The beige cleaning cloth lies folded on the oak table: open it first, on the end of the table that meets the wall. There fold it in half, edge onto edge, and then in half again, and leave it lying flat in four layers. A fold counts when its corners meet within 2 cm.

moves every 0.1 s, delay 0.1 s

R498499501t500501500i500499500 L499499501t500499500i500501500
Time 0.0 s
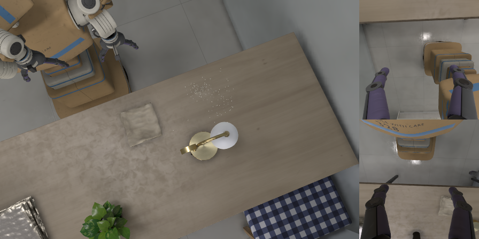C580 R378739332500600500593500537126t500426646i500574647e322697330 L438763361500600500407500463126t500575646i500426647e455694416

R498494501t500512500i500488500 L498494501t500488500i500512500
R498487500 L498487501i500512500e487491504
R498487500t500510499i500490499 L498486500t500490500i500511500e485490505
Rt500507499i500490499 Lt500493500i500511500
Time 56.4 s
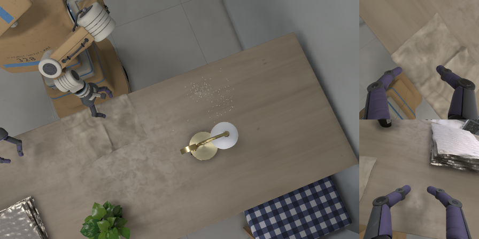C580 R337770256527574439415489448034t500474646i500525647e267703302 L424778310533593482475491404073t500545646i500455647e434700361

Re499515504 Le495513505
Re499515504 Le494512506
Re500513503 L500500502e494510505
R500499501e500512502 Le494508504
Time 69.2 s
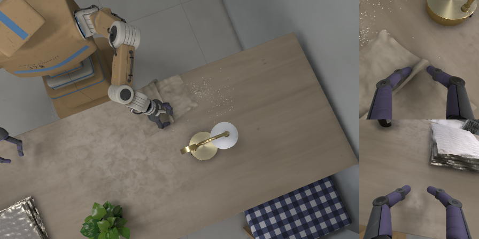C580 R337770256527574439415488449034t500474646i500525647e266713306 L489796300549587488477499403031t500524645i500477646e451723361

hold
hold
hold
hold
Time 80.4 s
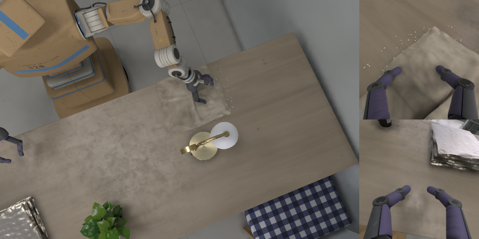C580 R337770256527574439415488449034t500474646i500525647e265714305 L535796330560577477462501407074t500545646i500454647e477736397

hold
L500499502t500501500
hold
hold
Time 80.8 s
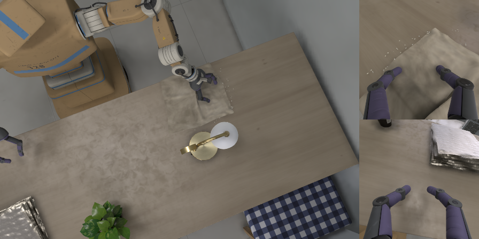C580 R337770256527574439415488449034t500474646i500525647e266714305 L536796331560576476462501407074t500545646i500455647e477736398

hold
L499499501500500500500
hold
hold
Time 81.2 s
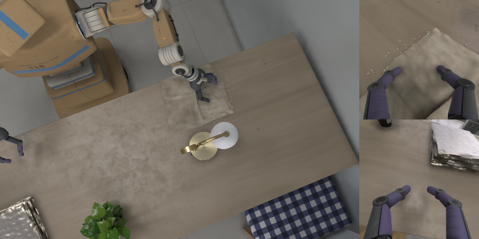C580 R337770256527574439415488449034t500474646i500525647e266714306 L536796331560576476462501407074t500546646i500455647e477736398

Li500500499
hold
hold
Lt500499500
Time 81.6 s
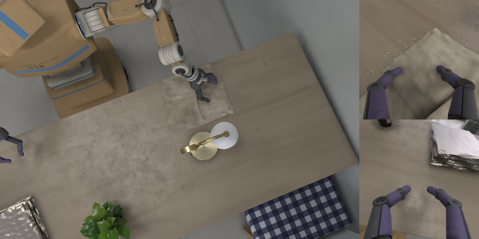C580 R337770256527574439415488449034t500474646i500525647e266714306 L536796331560576476462501407074t500546646i500455646e477736398

hold
hold
hold
hold
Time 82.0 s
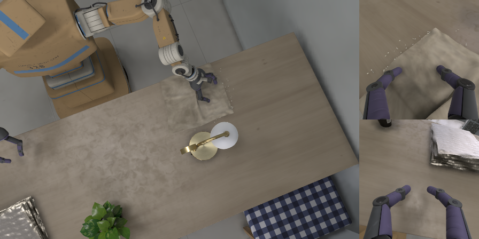C580 R337770256527574439415488449034t500474646i500525647e266714306 L536796331560577476462501407074t500546646i500455646e477736398

hold
hold
hold
hold
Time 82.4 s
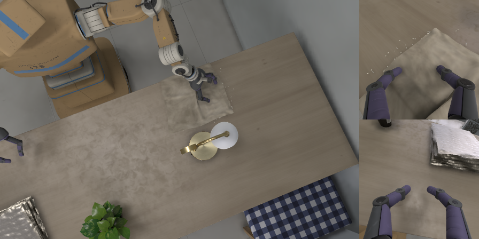C580 R337770256527574439415488449034t500474646i500525647e266714306 L536796331560577476462501407074t500546646i500455646e477736398

hold
hold
Li500500501
hold
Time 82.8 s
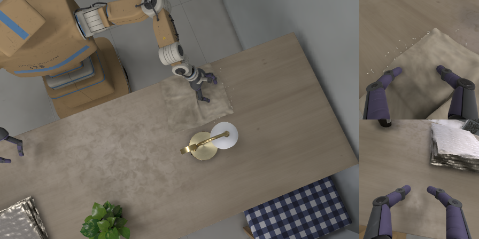C580 R337770256527574439415488449034t500474646i500525647e266714306 L536796331560577476462501407074t500546646i500455646e477736398

hold
hold
hold
hold
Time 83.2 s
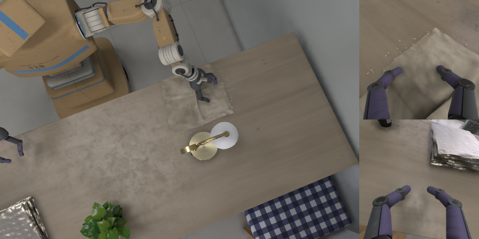C580 R337770256527574439415488449034t500474646i500525647e266714306 L536796331560577476462501407074t500546646i500455647e477736398

hold
hold
hold
hold
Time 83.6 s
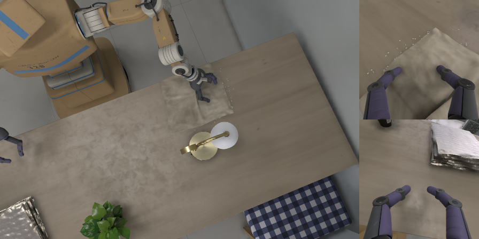C580 R337770256527574439415488449034t500474646i500525647e266714306 L536796331560577476462501407074t500546646i500455647e477736398

hold
hold
hold
Lt500499501
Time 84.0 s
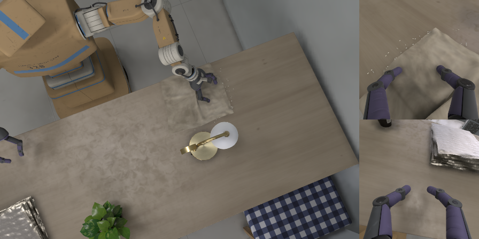C580 R337770256527574439415488449034t500474646i500525647e266714306 L536796331560577476462501407074t500546646i500455647e477736398

hold
Li500500499
Lt500499500
hold
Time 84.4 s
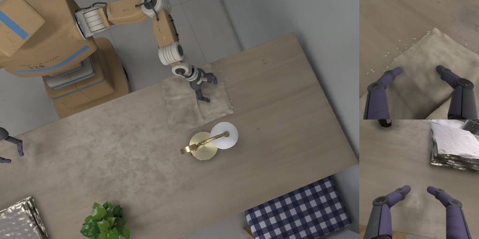C580 R337770256527574439415488449034t500474646i500525647e266714305 L536796331560577476462501407073t500545647i500455646e477736398

Li500500501
Li500500501
hold
hold
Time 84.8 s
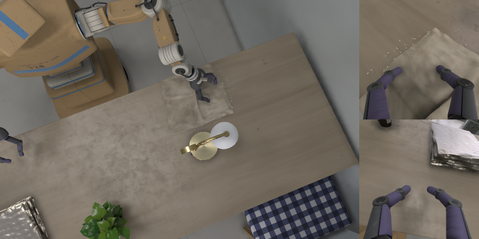C580 R337770256527574439415488449034t500474646i500525647e266714305 L536796331560577476462501407073t500545647i500455647e477736398

hold
Lt500500499
hold
hold
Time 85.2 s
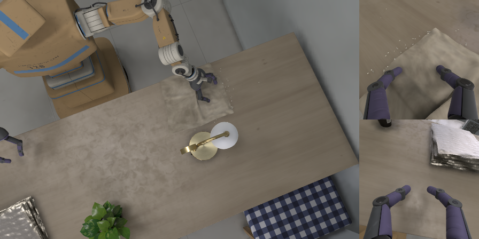C580 R337770256527574439415488449034t500474646i500525647e266714305 L536796331560577476462501407073t500545646i500455647e477736398

hold
hold
Li500499499
hold
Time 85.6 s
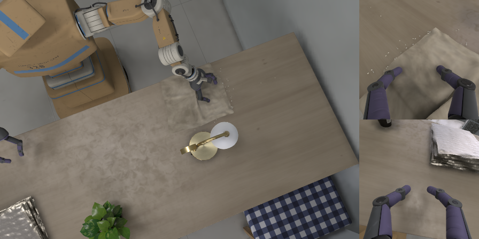C580 R337770256527574439415488449034t500474646i500525647e266714306 L536796331560577477462501407073t500545646i500455647e477736398

hold
hold
Lt500500501i500500501
hold
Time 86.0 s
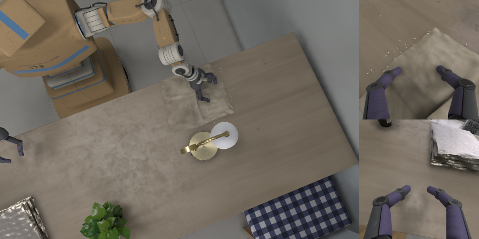C580 R337770256527574439415488449034t500474646i500525647e266714306 L536796331560577476462501407074t500545646i500455646e477736398

hold
hold
hold
Li500501500
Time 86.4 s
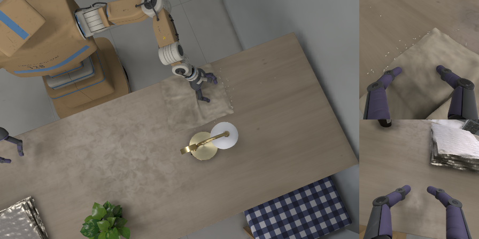C580 R337770256527574439415488449034t500474646i500525647e266714305 L536796331560577476462501407074t500545646i500455647e477736398

hold
hold
hold
hold
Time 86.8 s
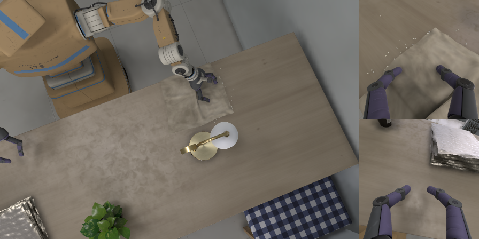C580 R337770256527574439415488449034t500474646i500525647e266714305 L536796331560577476462501407074t500545646i500455647e477736398

hold
hold
hold
hold
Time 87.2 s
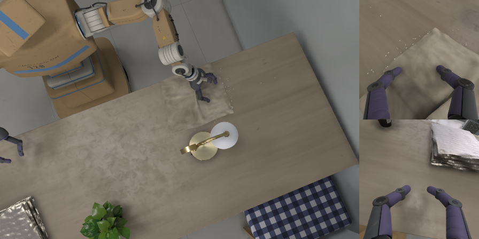C580 R337770256527574439415488449034t500474646i500525647e266714305 L536796331560577476462501407074t500545646i500455647e477736398

Lt500500499
Li500501499
hold
hold
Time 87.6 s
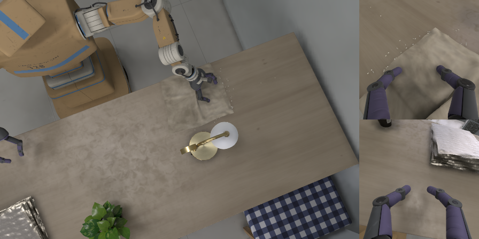C580 R337770256527574439415488449034t500474646i500525647e266714305 L536796331560577476462501407074t500546645i500455646e477736398

hold
Lt500501501i500499501
hold
hold
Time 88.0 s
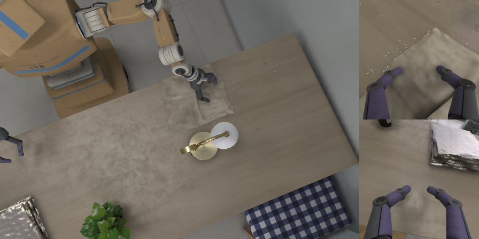C580 R337770256527574439415488449034t500474646i500525647e266714306 L536796331560577476462501407074t500546646i500455646e477736398

hold
hold
hold
hold
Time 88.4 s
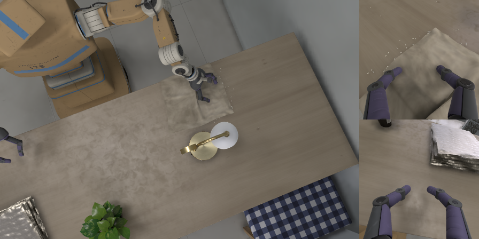C580 R337770256527574439415488449034t500474646i500525647e266714305 L536796331560577476462501407074t500546646i500455647e477736398

hold
hold
hold
hold
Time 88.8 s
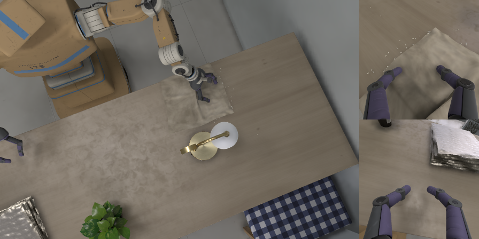C580 R337770256527574439415488449034t500474646i500525647e266714305 L536796331560577476462501407074t500546646i500455647e477736398

hold
hold
hold
hold
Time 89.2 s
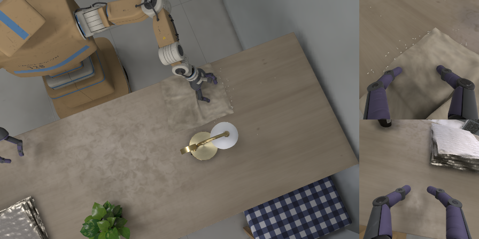C580 R337770256527574439415488449034t500474646i500525647e266714305 L536796331560577476462501407074t500546646i500455647e477736398

hold
hold
hold
L503500502500500499500
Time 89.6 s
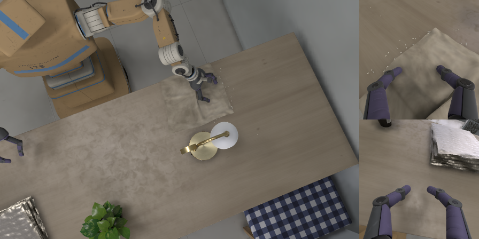C580 R337770256527574439415488449034t500474646i500525647e266714305 L536796331560577476462501407074t500546646i500455647e477736398

L513501505499500497500
L523501510498500496500t500499500
L528502512498500495500
L529502512498500494500i500499500
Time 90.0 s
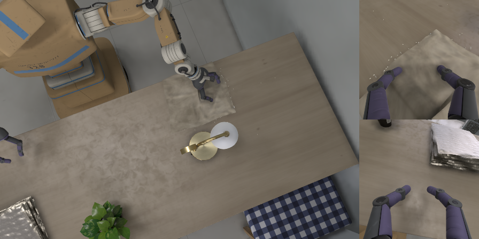C580 R337770256527574439415488449034t500474646i500525647e265714305 L544796334563573475462501407074t500546646i500456647e479740401

L529502512498500494500
L530502512498500495500
L529502512498500495500
L530501513498500494500t500498500
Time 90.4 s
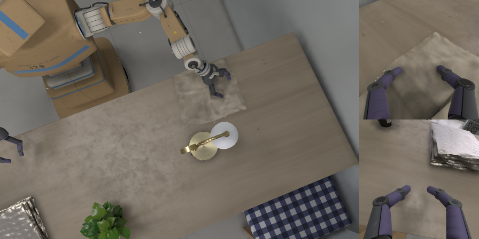C580 R337770256527574439415488449034t500474646i500525647e266714305 L555796337568568472462501408074t500546646i500456646e481745404

L529501513498500494500
L530500512498500494500i500498500
L529500511498500495500
L529499509498500494500
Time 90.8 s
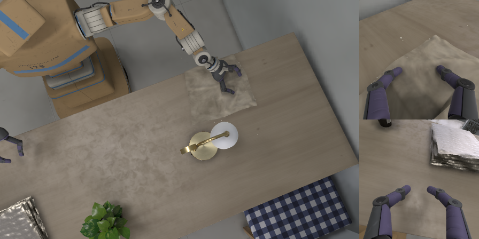C580 R337770256527574439415488449034t500474646i500525647e266714305 L568797342573561470462500408074t500545646i500455646e482749406

L527499508497500492500
L525498505496500491500
L524498503496500491500i500501500
L524497501497500491500
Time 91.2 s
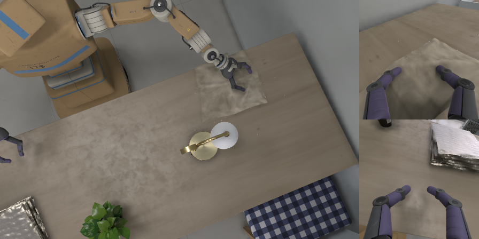C580 R337770256527574439415488449034t500474646i500525647e265714305 L579797344578553468462500408074t500545646i500454646e483753404

L520497497497500491500t500501500
L516498492497500492500
L512499487497500494500
L509501483498500495500
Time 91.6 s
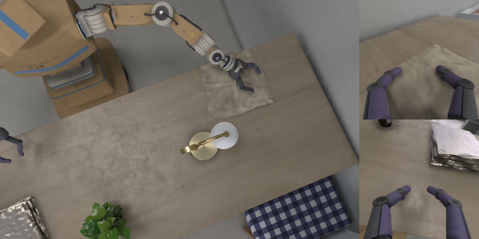C580 R337770256527574439415488449034t500474646i500525647e265714305 L587797342583543466462501407074t500545646i500455646e484756397

L507501481498500495500
L505502483498500496500
L502502490
L500501497500500499500
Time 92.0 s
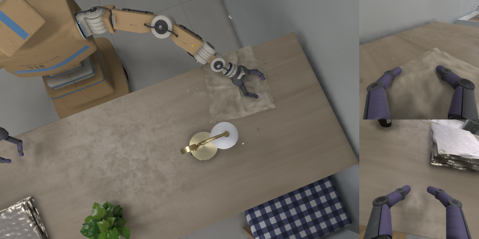C580 R337770256527574439415488449034t500474646i500525647e265714305 L591797335586537465462500407074t500545646i500455646e483760388

Lt500501500
hold
hold
hold
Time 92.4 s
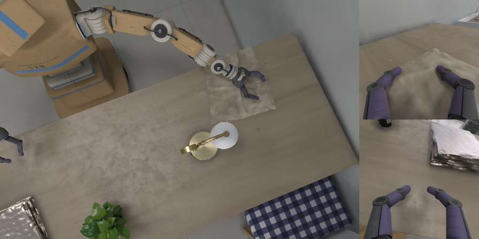C580 R337770256527574439415488449034t500474646i500525647e266714305 L591797334586537465462500407074t500545646i500455646e483761387

Lt500501500
L498501501
Li500501501
hold
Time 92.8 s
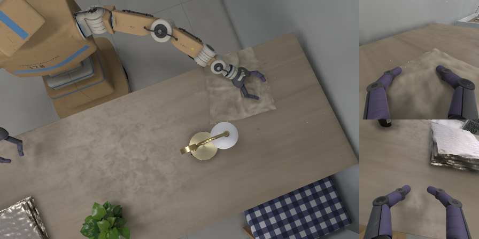C580 R337770256527574439415488449034t500474646i500525647e266714305 L591797334586537465462500407074t500545646i500455646e483761387

hold
hold
Lt500502500
Li500501500
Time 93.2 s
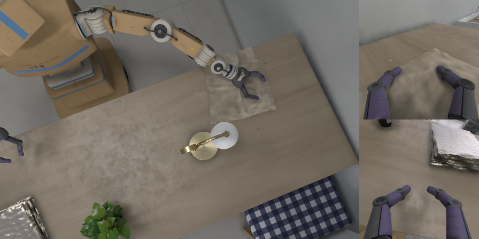C580 R337770256527574439415488449034t500474646i500525647e266714305 L591797334586537465462500407074t500545646i500455647e483761387

hold
hold
hold
Lt500501501
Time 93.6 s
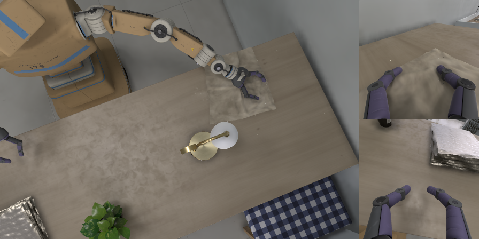C580 R337770256527574439415488449034t500474646i500525647e266714305 L591797334586537465462500407074t500546646i500455647e483761387

hold
hold
Li500502500
Lt500496499i500507499
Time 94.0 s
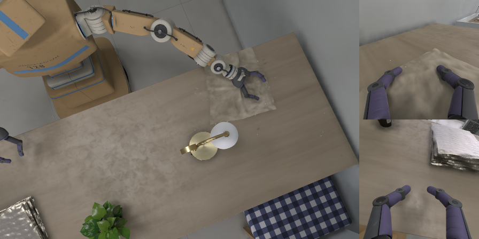C580 R337770256527574439415488449034t500474646i500525647e266714305 L591797334586537465462500407074t500546647i500455647e483761387

Lt500492499i500513499
Lt500491499i500512499
Lt500493500
Lt500494500i500505500
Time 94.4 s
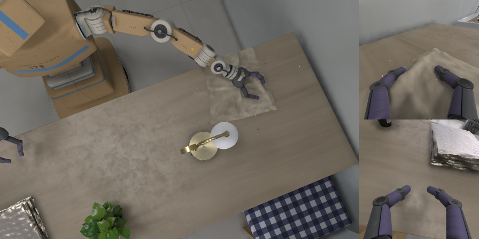C580 R337770256527574439415488449034t500474646i500525647e266714305 L591797334586537465462500407056t500539646i500466646e483761387

hold
hold
Lt500498500
hold
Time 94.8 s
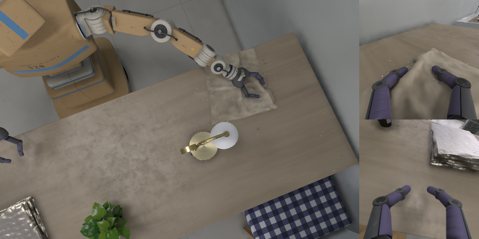C580 R337770256527574439415488449034t500474646i500525647e266714305 L591797334586537465462500407050t500535646i500468646e483761387

hold
hold
hold
Li500500501
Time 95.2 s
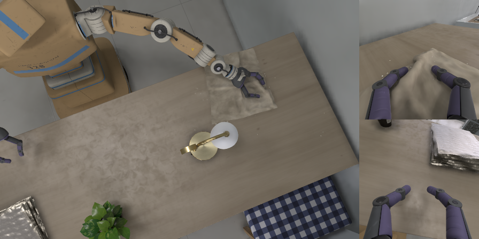C580 R337770256527574439415488449034t500474646i500525647e266714305 L591797334586537465462500407049t500535646i500469646e483761387

hold
hold
hold
hold
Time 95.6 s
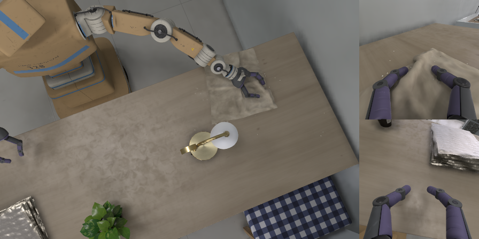C580 R337770256527574439415488449034t500474646i500525647e266714305 L591797334586537465462500407049t500534646i500469647e483761387

hold
hold
hold
hold
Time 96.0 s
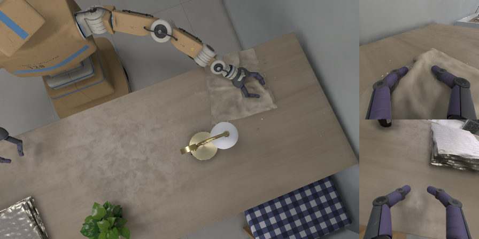C580 R337770256527574439415488449034t500474646i500525647e266714305 L591797334586537465462500407049t500534646i500469647e483761387

hold
hold
hold
hold
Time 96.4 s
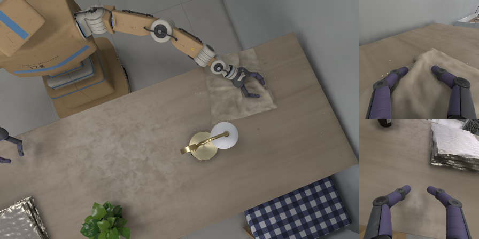C580 R337770256527574439415488449034t500474646i500525647e266714305 L591797334586537465462500407049t500534646i500469647e483761387

hold
hold
hold
hold
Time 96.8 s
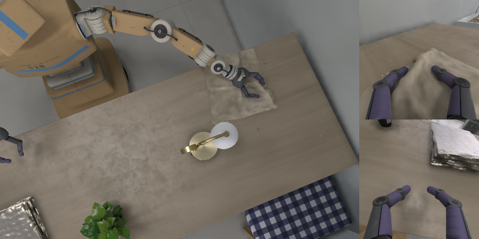C580 R337770256527574439415488449034t500474646i500525647e266714305 L591797334586537465462500407049t500534646i500469647e483761387

hold
hold
hold
hold
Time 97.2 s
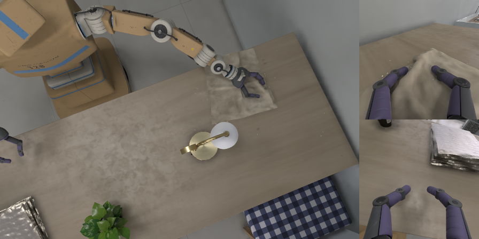C580 R337770256527574439415488449034t500474646i500525647e266714305 L591797334586537465462500407049t500534646i500469647e483761387

hold
hold
hold
hold
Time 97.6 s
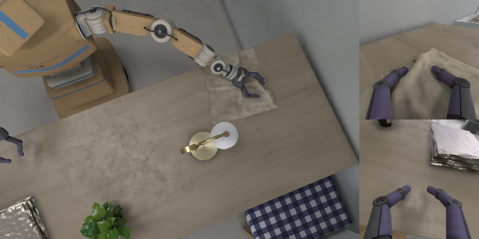C580 R337770256527574439415488449034t500474646i500525647e266714305 L591797334586537465462500407049t500534646i500469647e483761387

hold
hold
hold
hold
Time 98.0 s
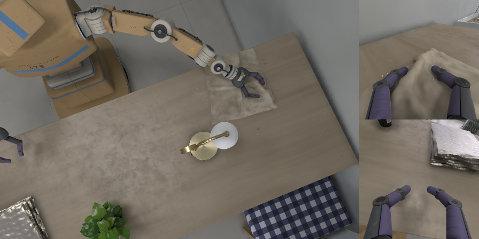C580 R337770256527574439415488449034t500474646i500525647e266714305 L591797334586537465462500407049t500534646i500469647e483761387

hold
hold
hold
hold
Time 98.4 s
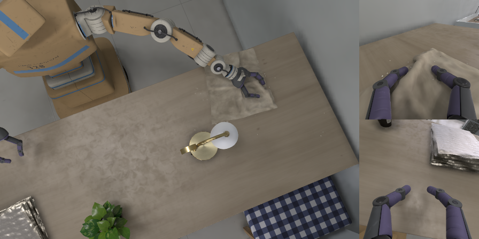C580 R337770256527574439415488449034t500474646i500525647e266714305 L591797334586537465462500407049t500534646i500469647e483761387

hold
hold
hold
hold
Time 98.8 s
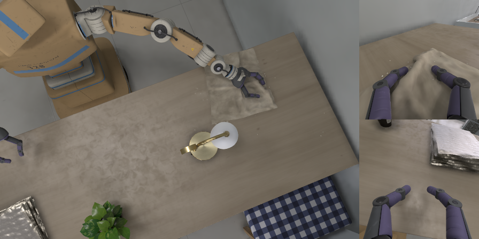C580 R337770256527574439415488449034t500474646i500525647e266714305 L591797334586537465462500407049t500534646i500469647e483761387

hold
hold
hold
hold
